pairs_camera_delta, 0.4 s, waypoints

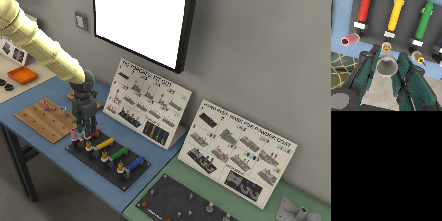R -315 72 1152, -10 76 64, 81 43 -39, 29. Base. Camera 1026, 10 -76 -64

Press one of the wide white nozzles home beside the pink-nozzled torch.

position x=-1 y=+8 z=+6 rotation rx=+0.0 ry=+0.0 rz=+0.0 grip=-29 | base forward=+0 left=+0 turn_left=+0.0
